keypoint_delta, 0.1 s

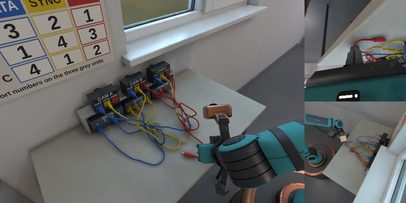R 173 487 304, -3 79 61, -100 1 -5, 3. Camera 506, -2 66 75, 100 3 0

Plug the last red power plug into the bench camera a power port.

R516499513455501497466500489
